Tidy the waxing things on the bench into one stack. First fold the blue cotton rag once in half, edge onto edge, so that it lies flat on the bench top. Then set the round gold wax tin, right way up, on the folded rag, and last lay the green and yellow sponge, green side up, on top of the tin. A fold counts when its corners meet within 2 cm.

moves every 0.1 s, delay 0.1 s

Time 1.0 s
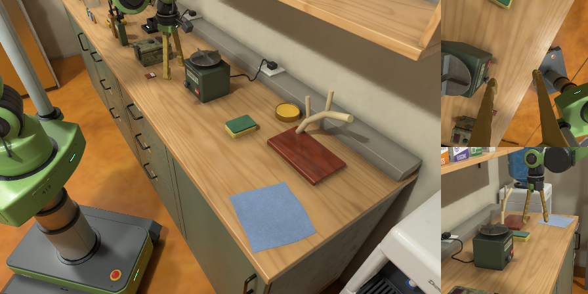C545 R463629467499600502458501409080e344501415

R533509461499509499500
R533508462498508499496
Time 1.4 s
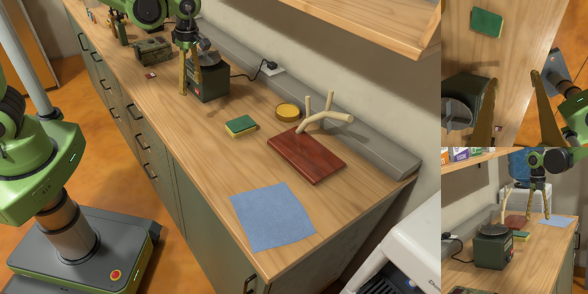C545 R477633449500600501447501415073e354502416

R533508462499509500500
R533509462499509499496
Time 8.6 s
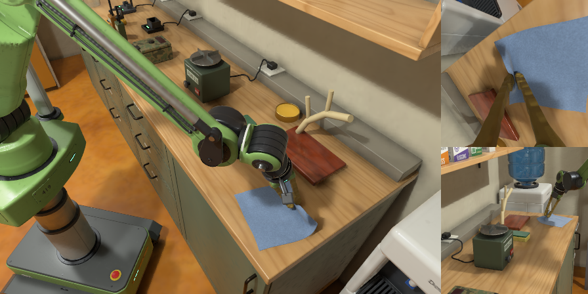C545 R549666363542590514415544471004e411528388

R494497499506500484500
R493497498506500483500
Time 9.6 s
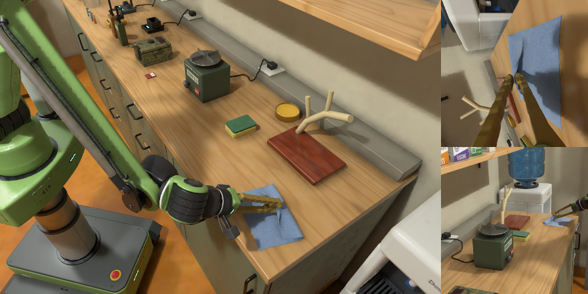C545 R537664358584547529456588485004e406528376

R496499499501500497500
hold
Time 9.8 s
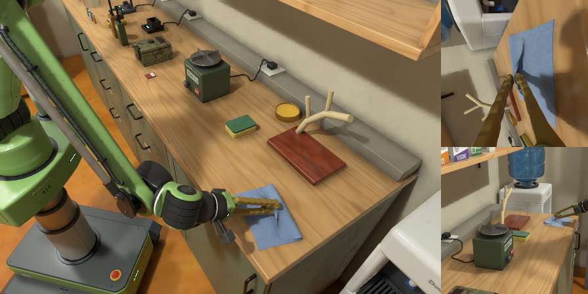C545 R535664358586543529460590486004e407529374

hold
hold
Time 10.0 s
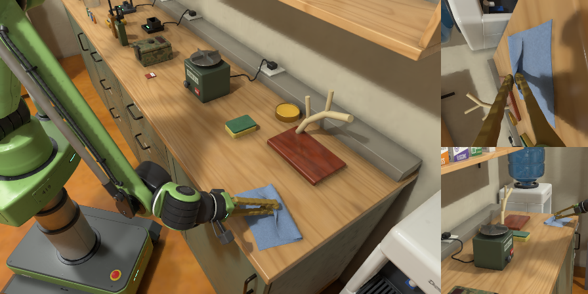C545 R535664358586543529460590486004e407529374

hold
hold
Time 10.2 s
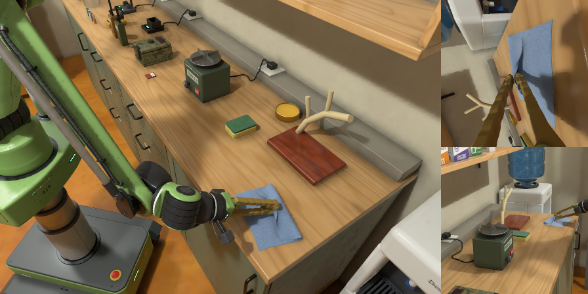C545 R535664358586543529460590486004e407529374

R498497501
hold
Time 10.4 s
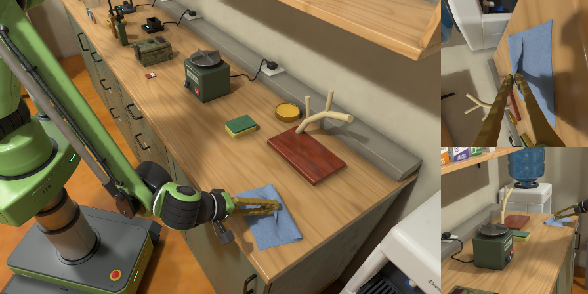C545 R535664358585543529460590486004e407529374

hold
hold
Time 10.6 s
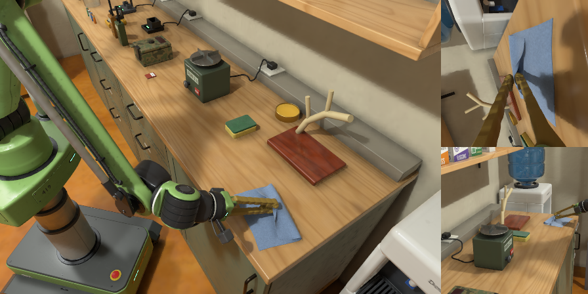C545 R535663358585543529460590486004e407529374

hold
hold
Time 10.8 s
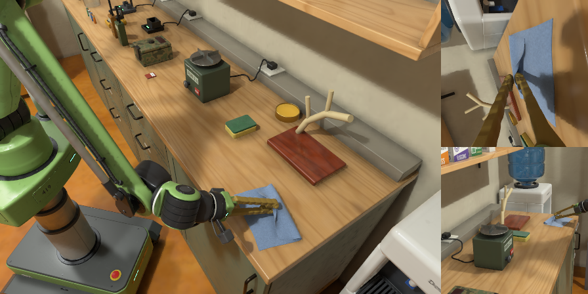C545 R535663358585543529460590486004e407529374

hold
R498499499
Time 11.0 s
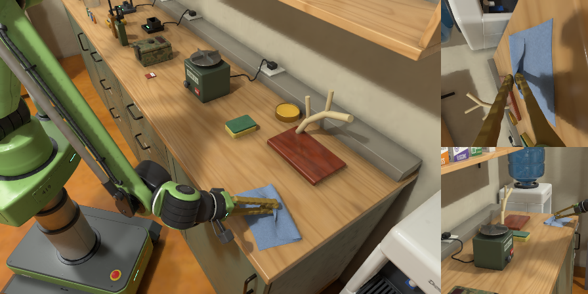C545 R535663358585543529460590486004e407529374

R491501497
R484502495
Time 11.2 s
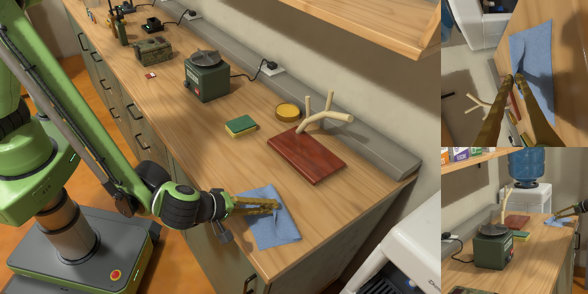C545 R534664358585543529460590486004e407529374

R480502494
R479503494
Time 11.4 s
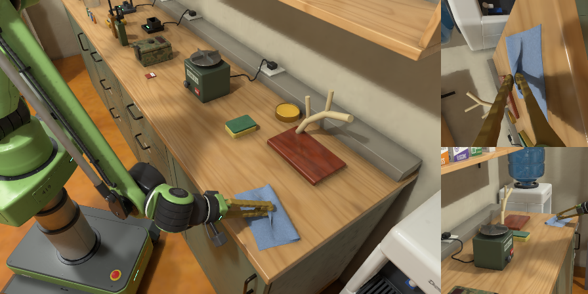C545 R530664356586543529460590486004e406529373

R481503494500501500500
R484503494500501500512
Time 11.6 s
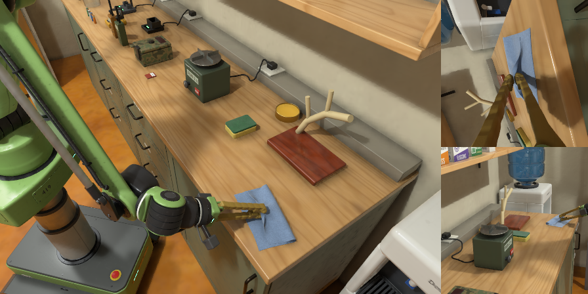C545 R526665355586542529460591486004e405528372

R491501497
R496498499
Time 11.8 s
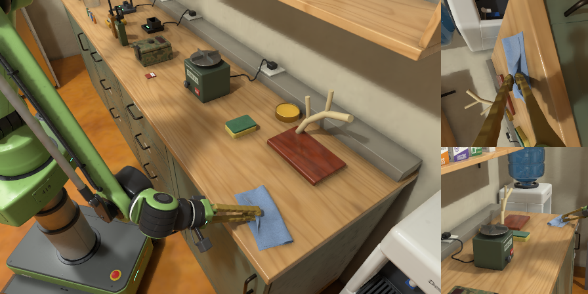C545 R523666354586542528460591487004e404528371

R498497500
R498497500
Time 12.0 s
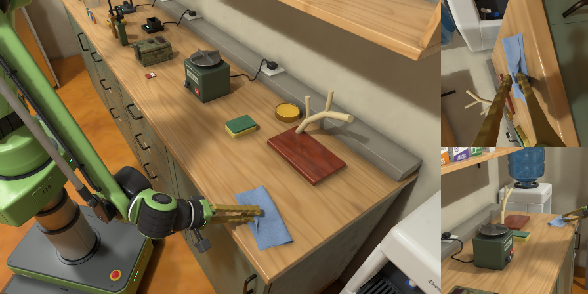C545 R523666354586542529460591487015e403528371

hold
hold
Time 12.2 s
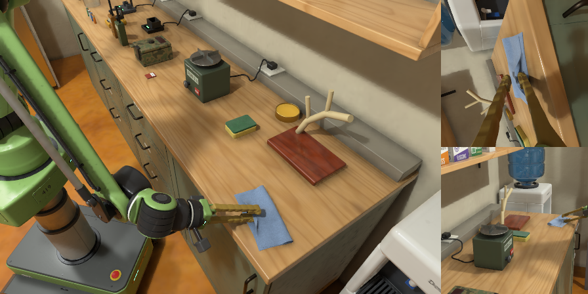C545 R522665354586543529460590487016e403528371

hold
R490494497
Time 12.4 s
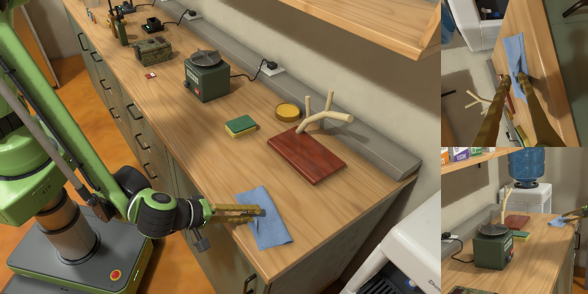C545 R522665354586543529460590487016e403528371

R481490495
R480488501497497501500
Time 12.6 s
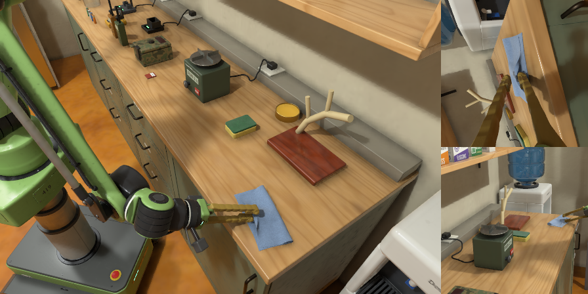C545 R520664353586543529460590487016e402527371

R487489512495493503500
R495490523492490505500
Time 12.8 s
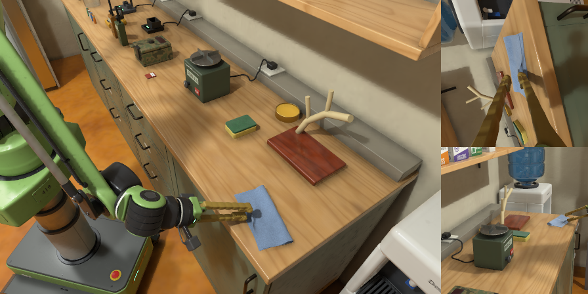C545 R516662354584545530459589483016e398524372

R502492530490488505500
R506492533489487506500
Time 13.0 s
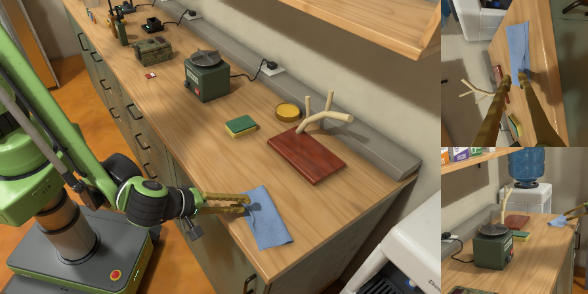C545 R516660360580550534457586473016e395521375

R505492533490487506500
R505492535489486506500
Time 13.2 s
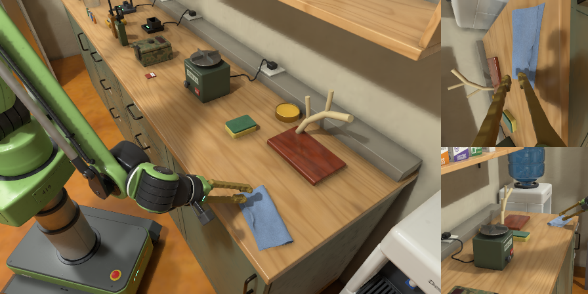C545 R517658367574557537456581462016e393518380

R506493533489487505500
R506495533490487505500
